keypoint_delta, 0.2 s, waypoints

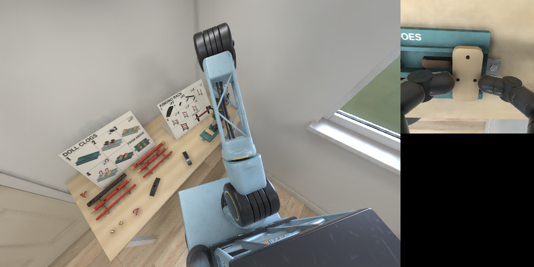R 143 873 722, 2 100 2, 66 -2 75, 26, tips 0 -27 158, 30 110 167, 0 23 160, -30 114 166. Base. Camera 905, 0 81 59, 100 0 0

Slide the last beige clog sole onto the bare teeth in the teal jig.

R498502500511500511491501489t500502499i500500500m500497499r500500500
